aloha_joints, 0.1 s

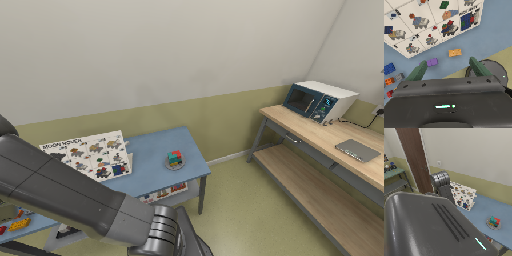R joints -58 42 95 -42 49 -63, 464 334 190, 45 -26 -86, -48 -87 1, 107. Torso joints 541. Base. Camera -92 -38 777, 71 -37 -60, -47 -89 0
[-1.006, 0.740, 1.661, -0.739, 0.864, -1.105, 0.97, 0.541, 0.000, 0.000, 0.000]

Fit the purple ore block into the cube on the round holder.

[-1.057, 0.830, 1.577, -0.798, 0.837, -1.112, 0.97, 0.541, 0.000, 0.000, 0.000]
